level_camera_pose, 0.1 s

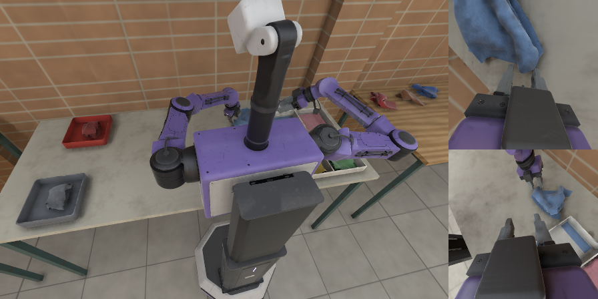R 295 618 808, -71 67 21, 28 0 96, 44. L 82 819 949, 17 95 28, -54 33 -77, 39. Base. Camera 1667, 2 76 65, 100 -3 0
R574655452429567521528500596044 L521705487517595528446533423039 B500500500

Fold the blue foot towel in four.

L522708488515595526447530421039
